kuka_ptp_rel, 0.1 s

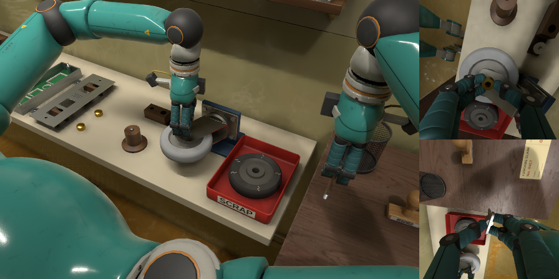R joints 132 101 -64 116 121 -110 -140, 391 -318 227, 1 1 -100, -98 -21 -1, 2, tips 0 -11 145, 12 12 146, -12 4 145. L joints 128 46 -71 101 -73 96 102, 451 12 113, -5 0 -100, 95 29 -5, 11, tips 0 15 145, 12 -14 147, -12 -13 147. Torso joints 331. Base. Camera -20 -330 624, 63 37 -69, 52 -86 1

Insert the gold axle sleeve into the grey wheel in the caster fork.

R: GRIP(0.0)
L: GRIP(14.0)
L: SET_thumb({thumb_x 0.0, thumb_y 1.2, thumb_z 0.3})
L: SET_index({index_x 0.0, index_y -1.1, index_z 0.1})
L: SET_middle({middle_x 0.0, middle_y -1.1, middle_z 0.0})
